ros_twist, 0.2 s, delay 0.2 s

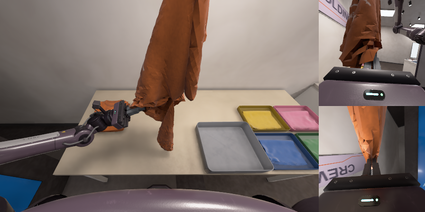R 459 -81 891, 54 77 -34, -82 57 -1, 5. L 423 71 490, 14 -93 34, -99 -14 2, 3. Base. Head 0 50. Camera 133 0 846, 64 0 -77, 0 -100 0

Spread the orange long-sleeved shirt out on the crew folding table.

right_twist: {linear: {x: 0.007, y: -0.093, z: -0.085}, angular: {x: 0.00, y: 0.00, z: 0.00}}
right_gripper: {position: 0.004}
left_twist: {linear: {x: 0.014, y: 0.103, z: 0.089}, angular: {x: 0.28, y: 0.05, z: 0.16}}
left_gripper: {position: 0.005}
cmd_vel: {linear: {x: 0.000, y: 0.000}, angular: {z: 0.00}}
head: {pan: 0.00, tilt: 0.00}
